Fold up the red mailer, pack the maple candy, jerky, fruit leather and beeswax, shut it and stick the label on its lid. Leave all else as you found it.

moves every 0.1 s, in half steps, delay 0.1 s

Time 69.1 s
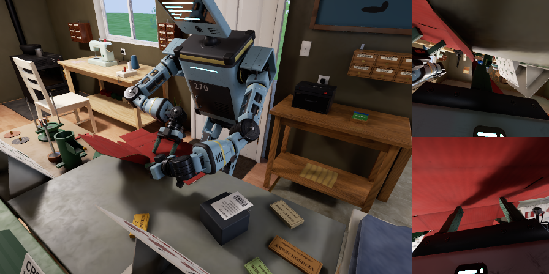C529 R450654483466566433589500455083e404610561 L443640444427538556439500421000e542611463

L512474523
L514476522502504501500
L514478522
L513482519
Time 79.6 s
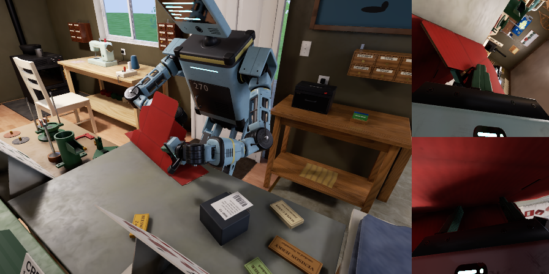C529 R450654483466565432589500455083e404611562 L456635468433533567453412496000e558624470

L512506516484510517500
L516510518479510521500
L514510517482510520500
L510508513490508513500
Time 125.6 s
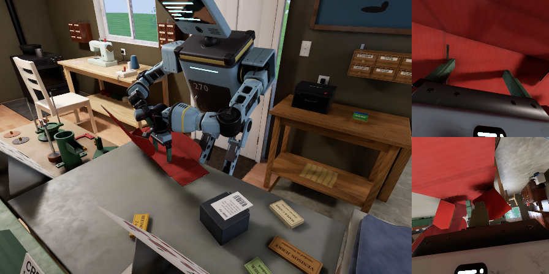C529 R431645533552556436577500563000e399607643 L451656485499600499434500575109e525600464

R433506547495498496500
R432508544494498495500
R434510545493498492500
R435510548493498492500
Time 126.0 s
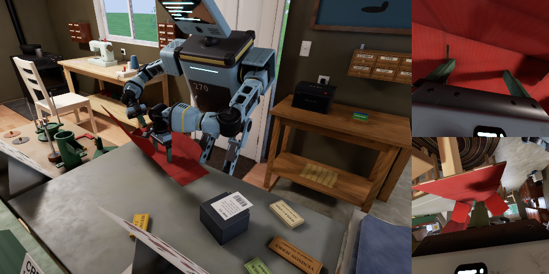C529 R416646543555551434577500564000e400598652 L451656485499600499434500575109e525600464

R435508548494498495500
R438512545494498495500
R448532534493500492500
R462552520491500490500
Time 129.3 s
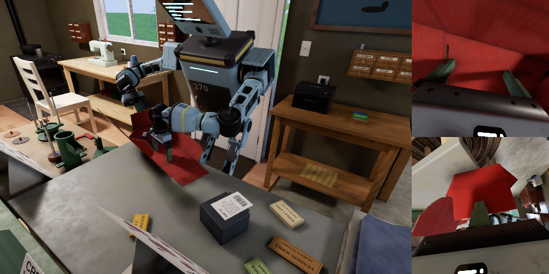C529 R421623529551561440576500565000e390594639 L451656485499600499434500575109e525600464

R532492457508500506500
R531496461508500506500
R526498466506500507500
R522502470505500504500
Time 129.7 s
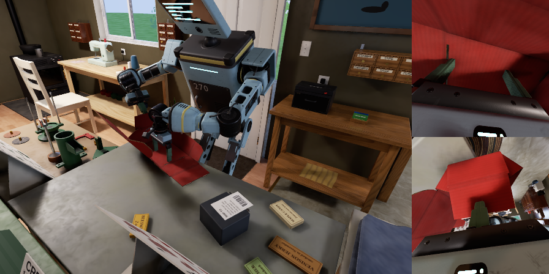C529 R429621520548568445576499565000e389603624 L451656485499600499434500575109e525600464

R517504477505500502500
R508504486
hold
hold
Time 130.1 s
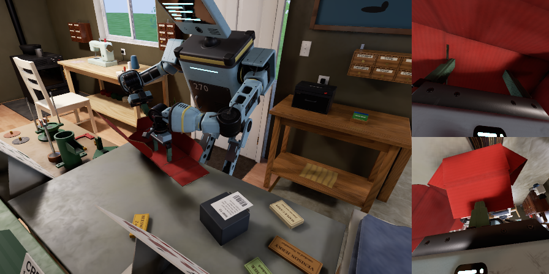C529 R433621516546571447576499565000e389607616 L451656485499600499434500575109e525600464

hold
hold
R483502514497500497500
R467502534494498495500
R457506547490500493500
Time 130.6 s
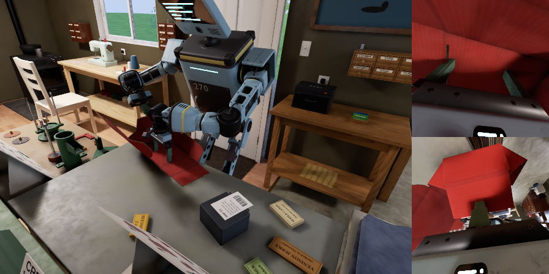C529 R431621517547570446576499565000e389606618 L451656485499600499434500575109e525600464

R455510548489500491500
R455518548488500488500
R455524548488500488500
R454532543489500491500
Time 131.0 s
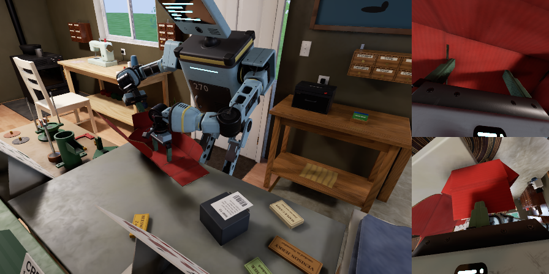C529 R422623528551562441576500565000e390595637 L451656485499600499434500575109e525600464

R460534537489500491500
R475524522
hold
R499502497500500500500
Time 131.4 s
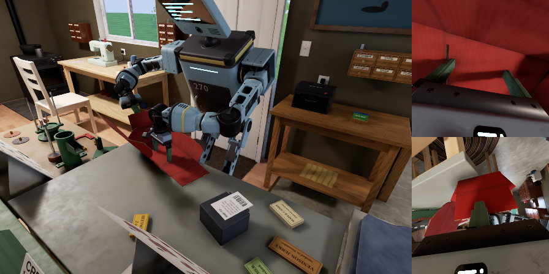C529 R414628536555554436576500565000e393587647 L451656485499600499434500575109e525600464

R499502497
hold
R498502499500500500540 L502528501501500498460
R494502504502500501540 L504508502503498497460
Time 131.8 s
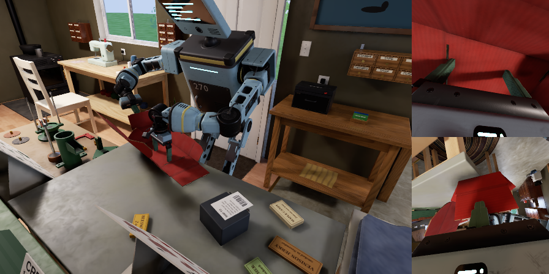C529 R414629536555554436576500565000e393587647 L451656485499600499434500575109e525600464

R489502510504500502540 L504482502506494496460
R486500516507502503540 L501446503508488497460
R487500520506502505540e499466508 L503424499510484498460
R486502522506502505540 L512444488515480496500
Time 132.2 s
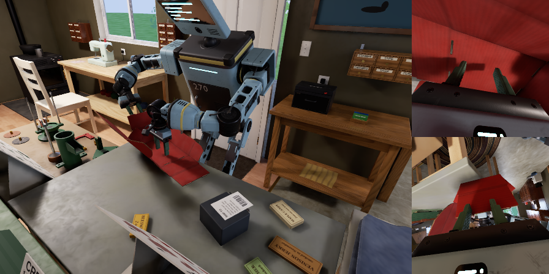C529 R412628539553557438577499564050e392582648 L451648486501600504430498571055e525599463

R484502521508502506540e506486511 L521470477518476493500
R485500519508500506539 L526486470519472491500
R485502519506500507500 L528494467521470492500
R483502519506502507500 L529496469521470492500
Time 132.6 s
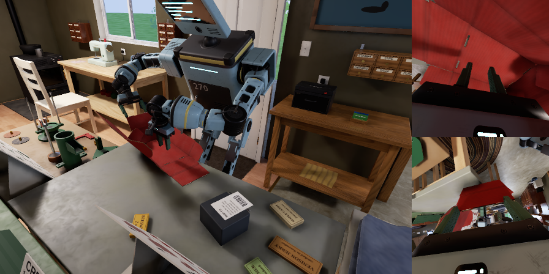C529 R408629543550563440577499564107e393579650 L456641480504598518417493555037e529597460

R485502515506502507500 L530494467520470494500
R484502511506502507500 L530494467520472494500e534500487
R486502507506502507500 L529496469521472492500
R487502501505502509500 L527494468521470492500
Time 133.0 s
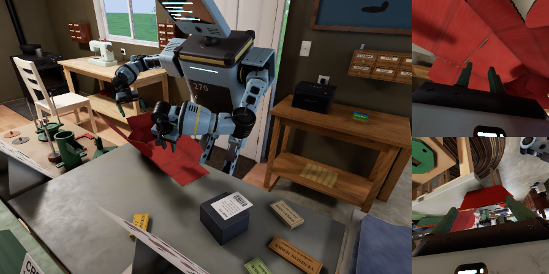C529 R405629546545568442578501562110e396583653 L463640473503594535406490534037e536598458

R488504497505500509500 L527494468521470492500
R490502493502500510500 L528492467521472492500
R491502491502500510500 L526494466521472492500
R493504492502500510500 L522494466520470494500
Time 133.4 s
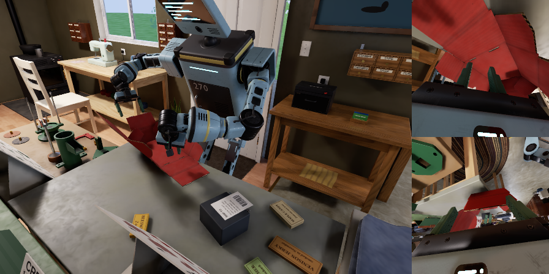C529 R402629545540572443578505562110e395580652 L469638466499587550401493511037e543599456

R490504493502502510500 L517494468520470494500
R488502492502502510500 L510500472521470492500
R491502491504500511500 L505504474521470492500
R491502491504500511500 L502504475521472492500
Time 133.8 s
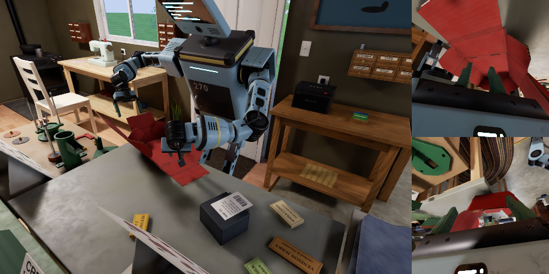C529 R400630544534576445578510562110e392576650 L472637459491578562401499487037e548600455

R491504491502502510500 L501502472520472494500
R491504491502502510500 L501502474520470494500
R490502493502500510500 L500502476519470491500
R488502492502500510500 L501502474519470491500
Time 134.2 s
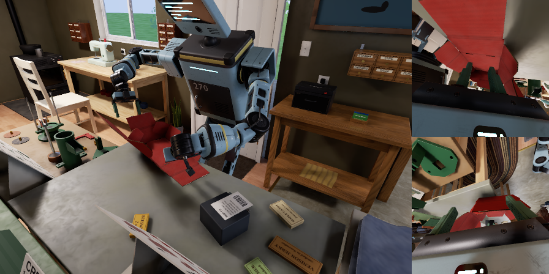C529 R398630542528580446578514562110e390570647 L472637454480568570407508465037e549602456

R488504492502502510500 L501502474520470494500
R491504491502502510500 L501502472520470494500
R491502491502500510500 L501502472520470494500
R488502492502500510500 L495506478521472492500
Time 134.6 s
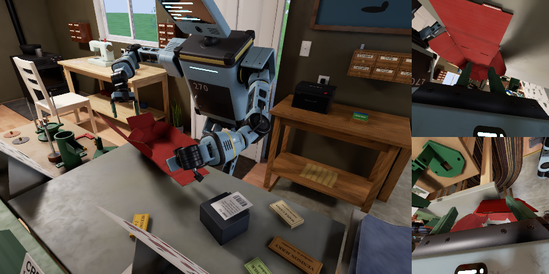C529 R396631540521582447577519561110e388565644 L472638448466558574417520447037e550603456

R488502492502502510500 L484510482521472492500
R488502492504502511500 L470512489520470494500
R491502491502500510500 L464516493520470494500
R491502491502500510500e494486484 L461516494520470494500
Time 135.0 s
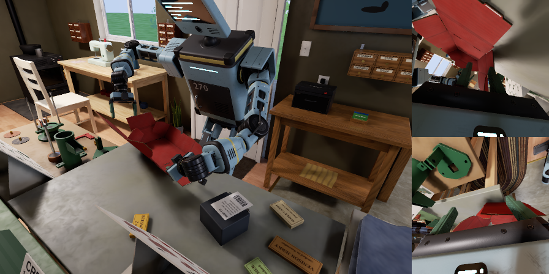C529 R393631538515585449575524561110e386560640 L468640444453548574432534435037e548605457

R490502493502502510500 L463516494518472493500e490508507
R494502495503502508500 L471514496514478493500
R495500496 L480506495511486496500
L492506499505492498500
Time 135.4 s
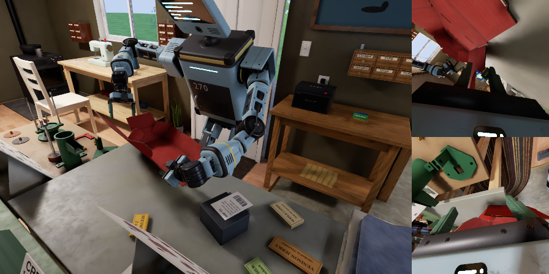C529 R391631537509586451574527561110e385556636 L461643443442542570447546429037e546607459

hold
R500500500
hold
hold
hold
